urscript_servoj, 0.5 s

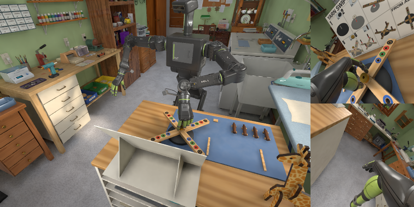R joints 63 91 -92 117 -134 34 -130, 396 -415 862, 0 0 -100, 100 0 0, 96, tips 15 -12 123, 21 106 124, 4 106 125, -13 107 122, -28 104 102. L joints 82 39 -94 91 46 -79 91, 585 228 915, 0 0 -100, -85 -53 0, 6, tips -2 -32 124, 32 -62 126, 7 -44 70, -10 -40 62, -22 -41 56. Torso joints 441. Base. Camera 1193 465 1503, -69 -46 -56, -54 84 -3
servoj([1.0943, 1.5926, -1.6061, 2.0353, -2.3462, 0.5960, -2.2718]) # right
rq_move(0) # right
set_thumb([0.015, -0.012, 0.123]) # right
set_index([0.021, 0.106, 0.124]) # right
set_middle([0.004, 0.106, 0.125]) # right
set_ring([-0.013, 0.107, 0.122]) # right
set_little([-0.028, 0.104, 0.102]) # right
servoj([1.4274, 0.6851, -1.6442, 1.5907, 0.8001, -1.3832, 1.5941]) # left
rq_move(240) # left
set_thumb([-0.002, -0.032, 0.124]) # left
set_index([0.032, -0.062, 0.126]) # left
set_middle([0.007, -0.044, 0.070]) # left
set_ring([-0.010, -0.040, 0.062]) # left
set_little([-0.022, -0.041, 0.056]) # left
set_torso([0.441])
set_base([0.000, 0.000, 0.0000])

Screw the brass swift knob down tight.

servoj([1.0941, 1.5929, -1.6063, 2.0349, -2.3458, 0.5951, -2.2723]) # right
servoj([1.4271, 0.6855, -1.6444, 1.5915, 0.7996, -1.3826, 1.5941]) # left
rq_move(199) # left
set_thumb([0.017, -0.022, 0.124]) # left
set_index([0.014, -0.073, 0.126]) # left
set_base([0.000, 0.000, 0.0003])
